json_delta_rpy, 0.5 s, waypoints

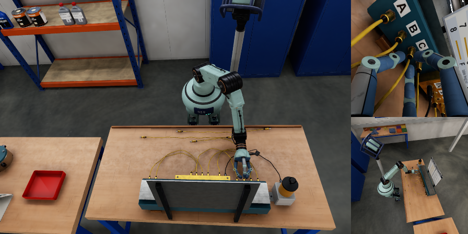R 632 209 61, 98 0 -18, 8 -87 49, 18, tips 0 -17 147, 15 8 147, -15 9 147. Base. Camera 1204 -18 1310, -62 -11 -78, -6 99 -10

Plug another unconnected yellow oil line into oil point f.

{"arm": {"position": {"x": -33.0, "y": -0.3, "z": 67.5}, "rotation": {"roll": 0.1, "pitch": 0.2, "yaw": -0.7}, "thumb": {"thumb_x": 0.0, "thumb_y": 0.0, "thumb_z": 0.1}, "index": {"index_x": 0.2, "index_y": 0.0, "index_z": 0.0}, "middle": {"middle_x": 0.2, "middle_y": 0.2, "middle_z": 0.2}}}
